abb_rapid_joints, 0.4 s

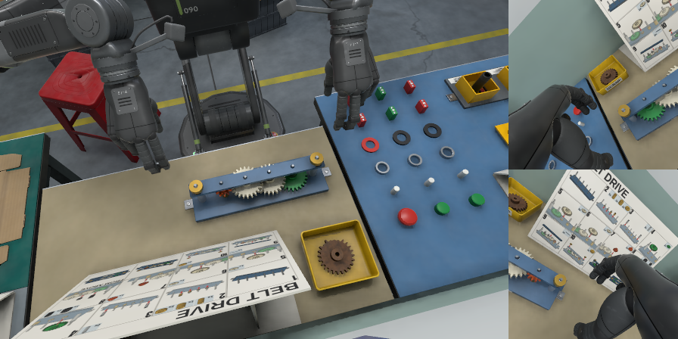R joints 109 46 -79 118 -111 92 -109, 501 -153 194, 0 1 -100, 100 -3 0, 70, tips 15 4 124, 23 89 125, 7 89 125, -10 40 66, -22 39 59. L joints 108 54 -77 119 71 -87 61, 500 196 192, 0 -1 -100, -100 4 -1, 70, tips 15 -4 124, 23 -89 125, 6 -89 125, -10 -40 66, -21 -39 59. Torso joints 181. Base. Camera 838 -23 673, -45 6 -89, 23 97 -5
T_ROB_R: MoveAbsJ [109.1,45.6,-78.5,117.5,-110.9,92.0,-108.5], vmax, fine, tool0;
T_ROB_R: g_MoveTo 70.1;
T_ROB_R: Set_thumb [14.7,4.1,124.1];
T_ROB_R: Set_index [23.4,89.3,125.1];
T_ROB_R: Set_middle [6.7,89.0,124.9];
T_ROB_R: Set_ring [-9.6,40.2,66.0];
T_ROB_R: Set_little [-21.6,39.4,59.5];
T_ROB_L: MoveAbsJ [107.6,54.2,-77.0,118.8,70.8,-86.9,61.2], vmax, fine, tool0;
T_ROB_L: g_MoveTo 70.2;
T_ROB_L: Set_thumb [15.4,-4.2,124.3];
T_ROB_L: Set_index [23.4,-89.5,124.9];
T_ROB_L: Set_middle [5.8,-89.3,125.1];
T_ROB_L: Set_ring [-9.5,-40.1,65.7];
T_ROB_L: Set_little [-21.1,-39.2,59.1];
Set_torso [181.5];
Set_base [0.0,0.0,0.0];

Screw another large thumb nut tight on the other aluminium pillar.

T_ROB_R: MoveAbsJ [108.9,45.9,-78.5,117.6,-111.0,91.8,-108.7], vmax, fine, tool0;
T_ROB_R: g_MoveTo 70.2;
T_ROB_R: Set_thumb [14.9,4.7,124.2];
T_ROB_R: Set_index [23.9,89.0,125.1];
T_ROB_R: Set_middle [6.7,88.7,124.8];
T_ROB_R: Set_ring [-9.6,40.2,66.1];
T_ROB_R: Set_little [-21.4,39.3,59.0];
T_ROB_L: MoveAbsJ [107.6,53.9,-77.0,118.8,70.8,-87.0,61.4], vmax, fine, tool0;
T_ROB_L: Set_thumb [15.7,-4.4,124.3];
T_ROB_L: Set_index [23.4,-89.7,124.9];
T_ROB_L: Set_middle [5.8,-89.5,125.1];
T_ROB_L: Set_ring [-9.5,-40.2,65.5];
T_ROB_L: Set_little [-21.7,-39.9,58.3];
